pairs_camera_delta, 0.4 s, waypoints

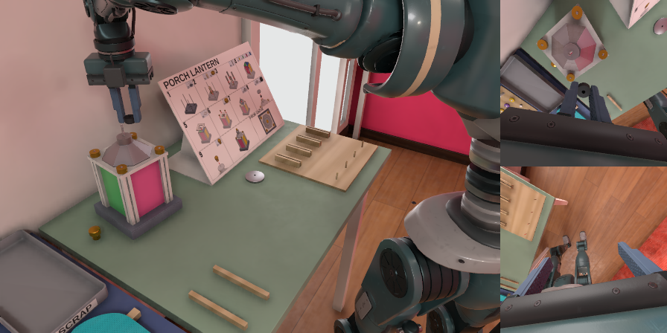R 580 -341 867, 0 83 56, 99 -8 12, 110. L -239 -101 764, 1 83 56, 100 -2 2, 20. Base. Camera 614, 0 -83 -55

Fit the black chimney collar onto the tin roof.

R: position x=+0 y=+0 z=+0 | L: position x=-28 y=-14 z=+31 rotation rx=-0.2 ry=-2.4 rz=-1.4 grip=-6 | base forward=+0 left=+0 turn_left=+0.0
